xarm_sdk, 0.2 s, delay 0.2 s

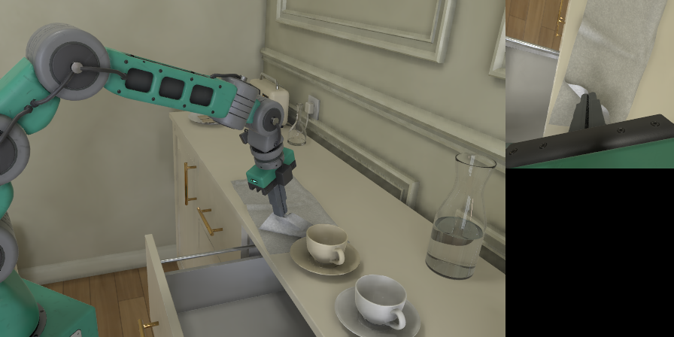R 586 -294 925, 33 -10 -94, 90 -28 34, 2. Camera -287 -602 1418, 84 37 -39, 42 -91 4
arm.set_servo_cartesian([585.8, -293.7, 925.0, 160.1, -0.1, 72.6])
arm.set_gripper_position(16)

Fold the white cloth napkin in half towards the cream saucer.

arm.set_servo_cartesian([539.1, -301.9, 914.0, 152.1, -0.1, 56.9])
arm.set_gripper_position(41)
